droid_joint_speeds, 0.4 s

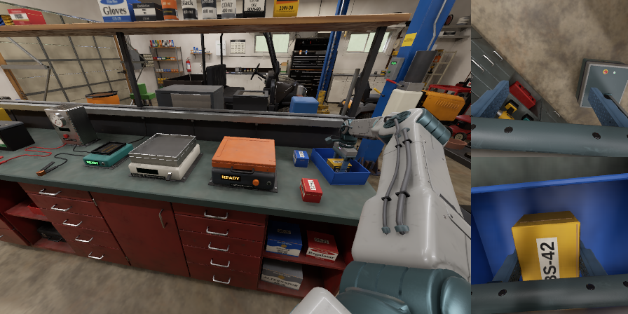R joints -50 110 41 -39 70 -105, 410 -893 32, 0 0 -100, 83 -56 0, 64. L joints 3 118 90 118 -94 0, 440 618 296, 0 0 -100, 0 -100 0, 110. Torso joints 698. Camera 127 -54 513, 70 -50 -51, -58 -81 0

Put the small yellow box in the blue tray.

[-0.03, 0.01, -0.02, 0.03, 0.00, -0.02, 0.15, 0.00, 0.00, 0.00, 0.00, 0.00, 0.00, 0.00, 0.000]
